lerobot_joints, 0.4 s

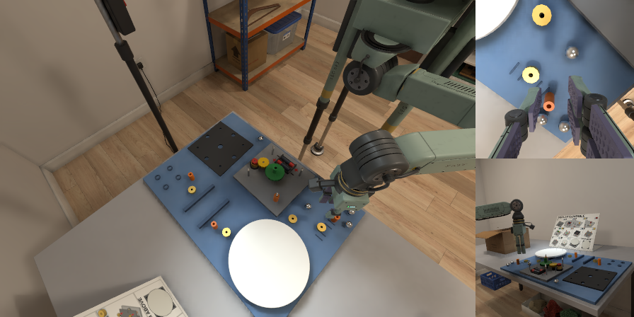R joints -84 101 77 119 74 96 12, 603 154 99, 0 0 -100, -76 -65 0, 28. Torso joints 555. Base. Camera 894 138 666, -34 -40 -85, -71 70 -4
{"j1.pos": -83.6, "j2.pos": 100.6, "j3.pos": 76.9, "j4.pos": 119.3, "j5.pos": 74.2, "j6.pos": 95.8, "j7.pos": 12.0, "grip.pos": 23, "t1.pos": 555.1, "forward.pos": 0.0, "left.pos": 0.0, "turn_left.pos": 0.0}

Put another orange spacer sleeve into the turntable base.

{"j1.pos": -88.1, "j2.pos": 97.8, "j3.pos": 80.1, "j4.pos": 120.7, "j5.pos": 78.2, "j6.pos": 94.5, "j7.pos": 16.1, "grip.pos": 23, "t1.pos": 555.2, "forward.pos": 0.0, "left.pos": 0.0, "turn_left.pos": 0.0}
